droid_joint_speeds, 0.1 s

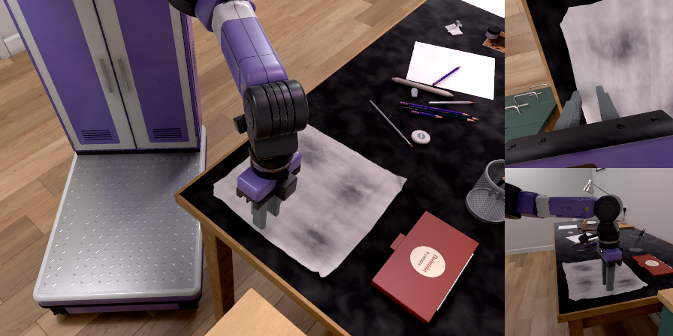R joints 60 -67 -82 104 -66 -89 -31, 491 435 785, 0 -1 -100, -71 70 0, 28. Torso joints 408. Camera 920 382 1436, -64 4 -77, 5 100 1

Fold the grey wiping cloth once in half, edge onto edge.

[-0.02, 0.08, 0.09, -0.08, 0.09, 0.09, 0.05, 0.75, 0.000]
